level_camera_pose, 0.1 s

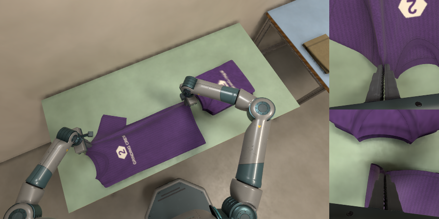R 98 1142 441, 0 100 1, 40 1 -91, 3. L -477 1141 187, 0 100 1, 40 1 -91, 4. Base. Camera 1234, -3 94 33, 100 3 0
R524786360500600501540501409003 L381785297500600501540501409004 B500500500

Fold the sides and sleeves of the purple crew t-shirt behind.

R527777356500600500540500409002 L382776292500600500540500408002
